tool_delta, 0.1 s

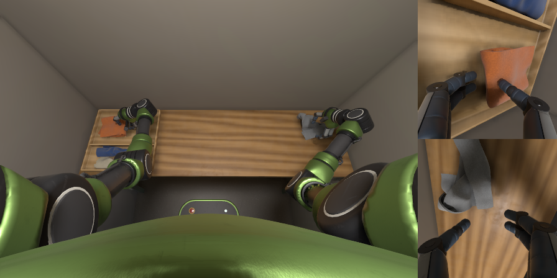R 540 801 413, 0 100 5, 21 5 -98, 60, tips 0 -39 145, 12 38 146, -12 38 147. L -461 875 475, -48 88 1, -88 -48 3, 38, tips 0 28 145, 12 -27 146, -12 -27 147. Base. Head 0 66. Camera 918, 0 91 41, 100 0 0

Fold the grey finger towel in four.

R500500500500500500501t500500500i500500500m500501500 L499482486507500502498t500499500i500500500m500500500 B500500500 E500500
